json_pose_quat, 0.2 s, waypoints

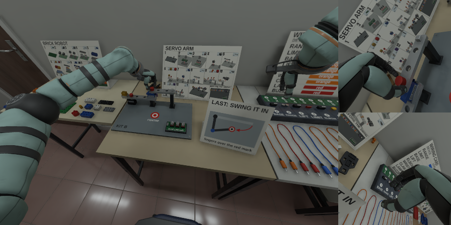R 569 -309 1032, -9 -29 -95, 95 -32 1, 32, tips 13 17 105, 18 61 105, 3 62 106. L 688 190 936, 3 0 -100, -87 48 -3, 14, tips 13 -21 104, 13 -58 105, 5 -38 53. Base. Head 9 32. Camera 211 14 1265, 68 13 -72, 15 -99 -4
{"right": {"position": [0.569, -0.309, 1.032], "rotation": [0.092, 0.803, 0.577, -0.120], "gripper": 0.032, "thumb": [0.013, 0.017, 0.105], "index": [0.018, 0.061, 0.105], "middle": [0.003, 0.062, 0.106]}, "left": {"position": [0.688, 0.190, 0.936], "rotation": [0.012, -0.508, 0.861, -0.009], "gripper": 0.014, "thumb": [0.013, -0.021, 0.104], "index": [0.013, -0.058, 0.105], "middle": [0.005, -0.038, 0.053]}, "base": [0.000, 0.000, 0.000], "head": [0.155, 0.561]}

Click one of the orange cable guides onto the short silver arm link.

{"left": {"gripper": 0.018, "thumb": [0.013, -0.019, 0.104], "index": [0.013, -0.060, 0.105], "middle": [0.005, -0.036, 0.060]}, "head": [0.153, 0.561]}
